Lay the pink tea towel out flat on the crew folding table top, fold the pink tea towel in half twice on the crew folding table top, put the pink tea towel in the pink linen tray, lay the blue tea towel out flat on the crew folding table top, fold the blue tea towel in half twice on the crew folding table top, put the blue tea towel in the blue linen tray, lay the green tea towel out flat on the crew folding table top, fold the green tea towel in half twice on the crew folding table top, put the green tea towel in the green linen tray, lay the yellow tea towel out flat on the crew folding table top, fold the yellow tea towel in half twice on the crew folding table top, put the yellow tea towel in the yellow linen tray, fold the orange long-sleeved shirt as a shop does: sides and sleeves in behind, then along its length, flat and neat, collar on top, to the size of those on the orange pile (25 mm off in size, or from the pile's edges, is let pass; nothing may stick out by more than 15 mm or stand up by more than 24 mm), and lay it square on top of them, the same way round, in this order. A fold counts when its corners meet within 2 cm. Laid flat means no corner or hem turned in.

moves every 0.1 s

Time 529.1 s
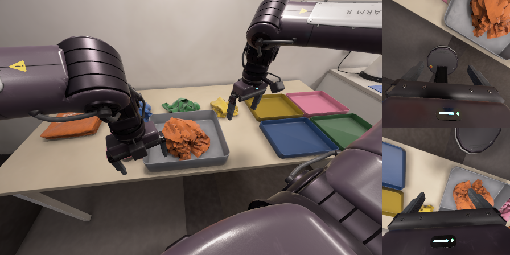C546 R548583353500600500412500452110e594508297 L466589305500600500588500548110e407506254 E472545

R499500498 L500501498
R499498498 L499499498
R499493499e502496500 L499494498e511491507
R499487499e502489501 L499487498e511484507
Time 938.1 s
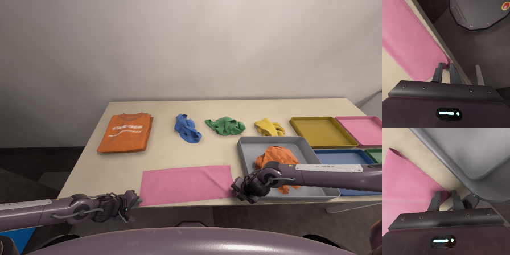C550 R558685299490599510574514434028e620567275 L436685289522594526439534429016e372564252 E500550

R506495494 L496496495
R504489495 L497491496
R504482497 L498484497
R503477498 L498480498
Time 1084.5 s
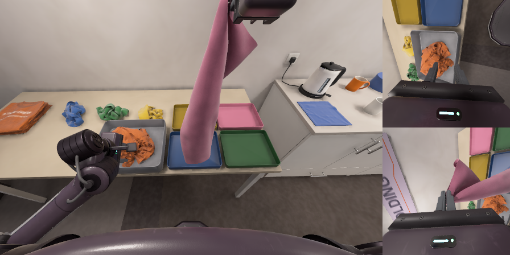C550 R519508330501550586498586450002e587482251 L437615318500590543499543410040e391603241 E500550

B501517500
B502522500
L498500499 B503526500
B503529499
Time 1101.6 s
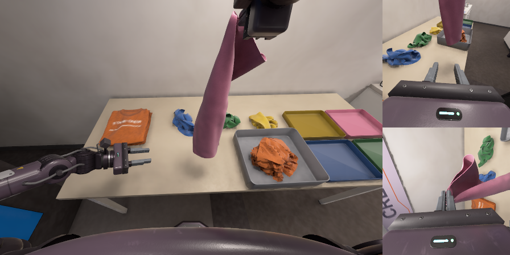C550 R528517343501550587499587450002e596489258 L457625322587538531534501406040e370554242 E500550

R501502499
R502502499
hold
hold
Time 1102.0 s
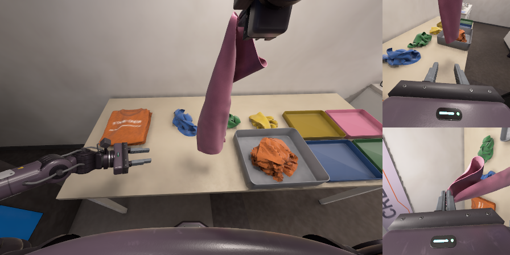C550 R528517343501550586499586450002e596489257 L457626322587538531534500406040e370554242 E500550

hold
hold
hold
R501501499
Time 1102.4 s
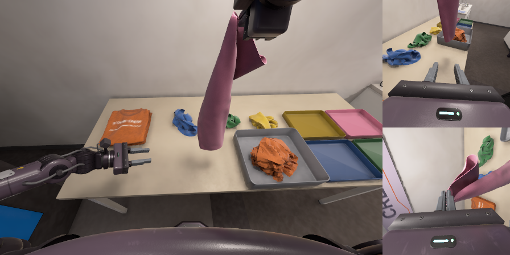C550 R528517343501550587499587450002e596489258 L457626322587538531534501406040e370554242 E500550

hold
hold
hold
hold
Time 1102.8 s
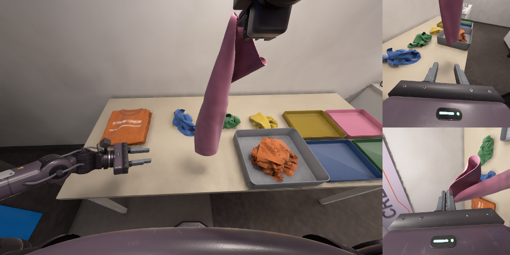C550 R528517343501550586499586450002e596489258 L457626322587538531534500406040e370554242 E500550

hold
hold
hold
hold
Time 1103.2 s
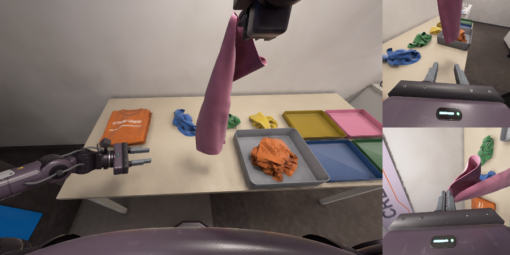C550 R528517343501550586499586450002e596489258 L457626322587538531534500406040e370554242 E500550

hold
hold
hold
hold
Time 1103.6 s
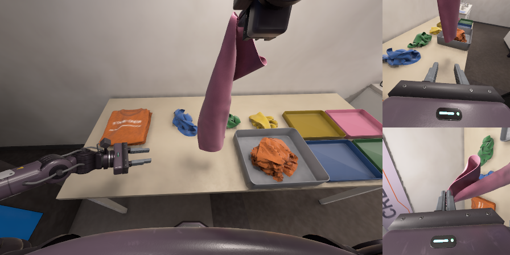C550 R528517343501550586499586450002e596489258 L457626322587538531534500406040e370554242 E500550

hold
hold
hold
hold
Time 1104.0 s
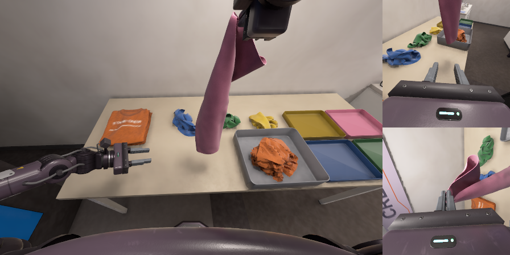C550 R528517343501550586499586450002e596489258 L457626322587538531534500406040e370554242 E500550

hold
hold
hold
hold
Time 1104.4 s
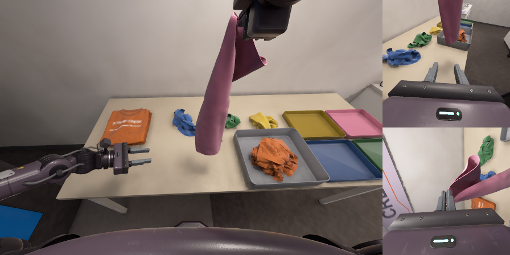C550 R528517343501550586499586450002e596489258 L457626322587538531534500406040e370554242 E500550

hold
hold
hold
hold
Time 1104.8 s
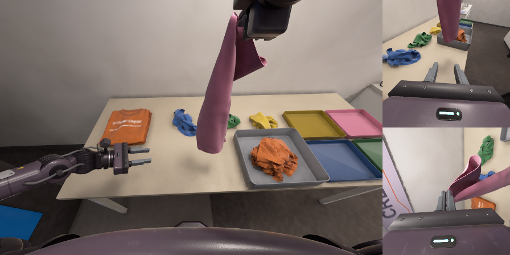C550 R528517343501550586499586450002e596489258 L457626322587538531534500406040e370554242 E500550

hold
hold
hold
hold
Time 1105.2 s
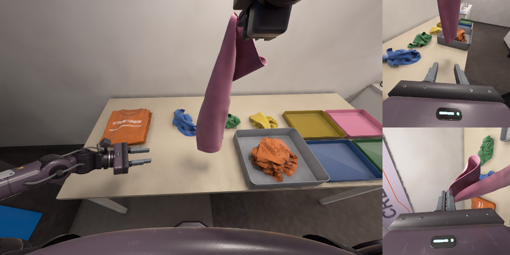C550 R528517343501550586499586450002e596489258 L457626322587538531534500406040e370554242 E500550

hold
hold
hold
hold
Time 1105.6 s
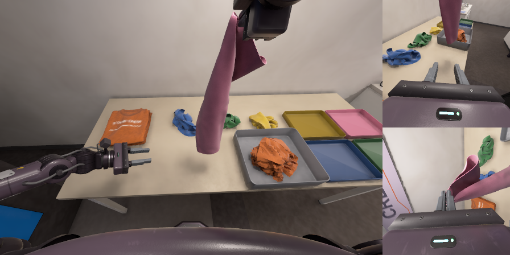C550 R528517343501550586499586450002e596489258 L457626322587538531534500406040e370554242 E500550

hold
hold
hold
hold
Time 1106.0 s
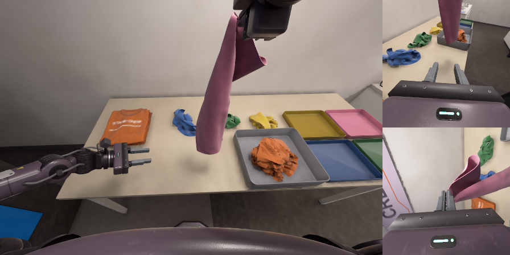C550 R528517343501550586499586450002e596489258 L457626322587538531534500406040e370554242 E500550

hold
hold
hold
hold
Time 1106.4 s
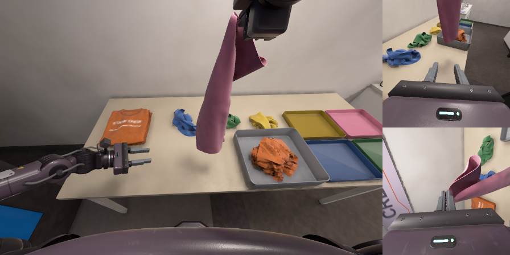C550 R528517343501550586499586450002e596489258 L457626322587538531534500406040e370554242 E500550

R501501499500498500500
R501501499500495500500
R502500499501491500500
R501500498501487500500
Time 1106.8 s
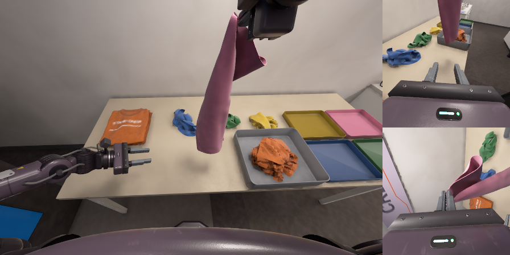C550 R528517344495550587503587450002e600492257 L458626322587538531534500406040e370554242 E500550

R501501497500485500500
R500501496500485501500
R499500496500484501500e523526506
R499500496500484500500e522528510
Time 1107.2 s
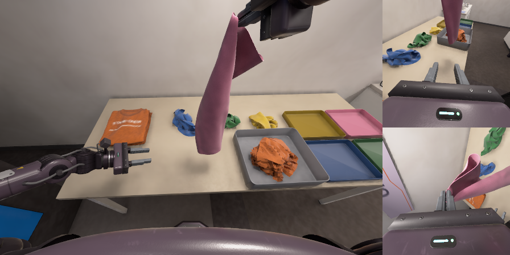C550 R527517343472550582515587452002e611502258 L457626322587538531534501406040e369554242 E500550

R500501496500484500500e519527508
R500501496501484500500
R501500495500484500500
R501500494500484500500
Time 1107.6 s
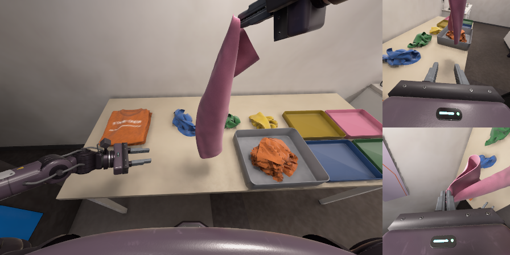C550 R526517341454550573527587458002e618513259 L457626322587538531534500406040e369554242 E500550

R500500494500484500500
R499500494500484500500
R499500495500484500500
R498500495500484500500
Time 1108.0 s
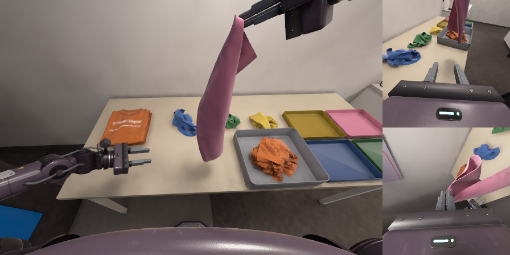C550 R526517339438550560536586465002e622520259 L457626322587538531534500406040e369554242 E500550

R496500495500484500500
R495500495500484500500
R495500495500484501500
R495500494500484501500
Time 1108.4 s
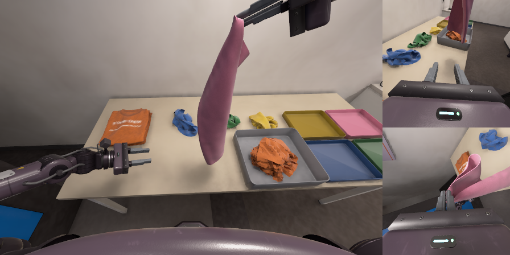C550 R523516338425550543543587475002e623522260 L457626322587538531534501406040e369554242 E500550

R496501495500484500500
R496500495501484500500e495494507
R495500495500484500500e494493507
R495500494500484500500
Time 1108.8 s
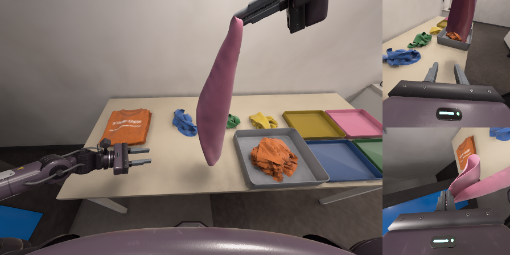C550 R521516336417550524548587486002e621521263 L457626321587538531534500406040e369554242 E500550

R495501495500484500500
R496501495500484500500
R497501495500485500500
R497500495500487500500
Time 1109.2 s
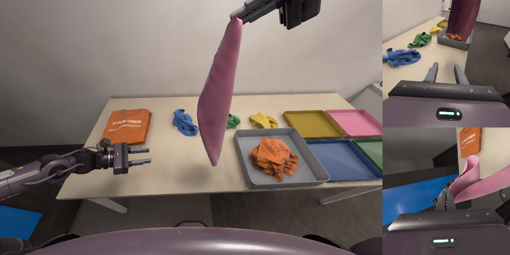C550 R520516335414550506550587497002e618519267 L457625321587538531534501406040e369554241 E500550

R498500495500490500500
R499500496500494500500
R500501497500497500500
hold
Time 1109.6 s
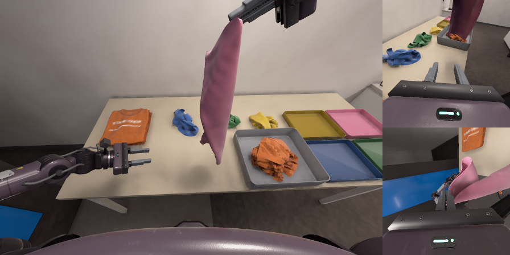C550 R519516334414550496550586502002e616518270 L457625321587538531534501406040e369554241 E500550

hold
hold
R500500498
hold
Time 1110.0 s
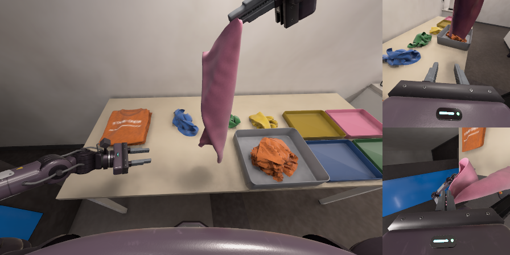C550 R519516334414550496550586502002e616518270 L457625321587538531534500406040e369554241 E500550

hold
hold
hold
hold
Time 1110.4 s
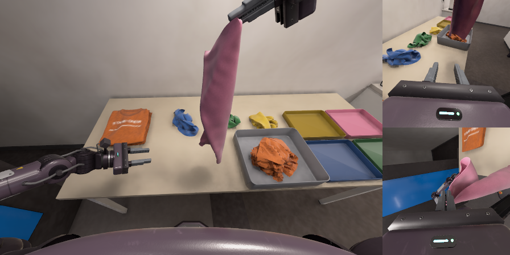C550 R519516333414550496550586502002e616518270 L457625321587538531534501406040e369554241 E500550

hold
hold
hold
hold
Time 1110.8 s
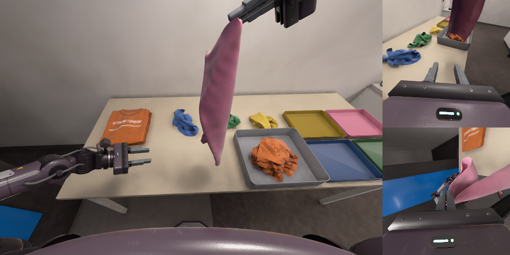C550 R519516333414550496550586502002e616518270 L457625321587538531534501406040e369554241 E500550

hold
hold
hold
hold
hold
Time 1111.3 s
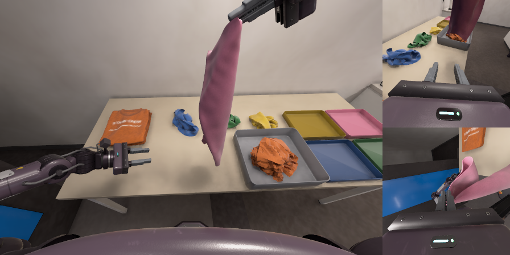C550 R519516333414550496550586502002e616518270 L457625321587538531534501406040e369554241 E500550

hold
hold
hold
hold
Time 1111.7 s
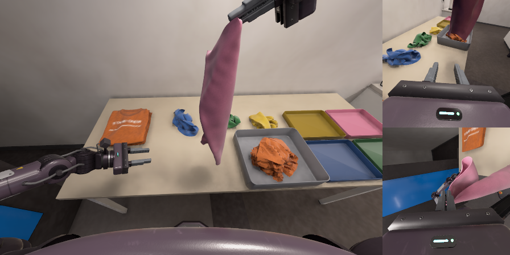C550 R519516333414550496550586502002e616518270 L457625321587538531534501406040e369554241 E500550

hold
hold
hold
hold
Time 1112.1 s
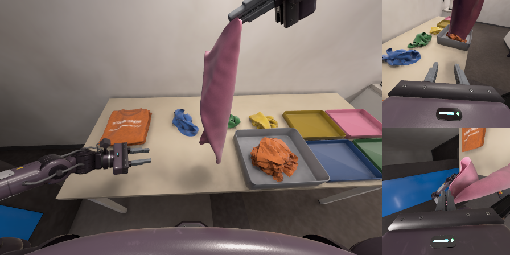C550 R519516333414550496550586502002e616518270 L457625321587538531534501406040e369554241 E500550

hold
hold
hold
hold
